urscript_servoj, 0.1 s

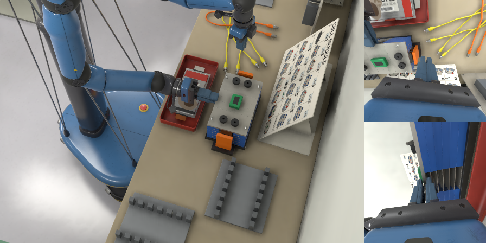R joints -35 -11 73 57 44 -138, 495 -84 102, 100 -1 0, 0 0 -100, 11. L joints -14 19 96 0 -112 -2, 537 101 195, 5 -2 -100, 27 96 0, 4. Torso joints 802. Base. Camera 704 -1035 1677, -16 46 -87, 95 31 -2
servoj([-0.6104, -0.1862, 1.2766, 1.0015, 0.7641, -2.4142]) # right
rq_move(226) # right
servoj([-0.2454, 0.3361, 1.6761, 0.0036, -1.9544, -0.0312]) # left
rq_move(244) # left
set_torso([0.802])
set_base([0.000, 0.000, 0.0000])

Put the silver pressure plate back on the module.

servoj([-0.6530, -0.2309, 1.3304, 1.0564, 0.7868, -2.4598]) # right
rq_move(225) # right
rq_move(236) # left
set_base([0.000, 0.000, -0.0003])
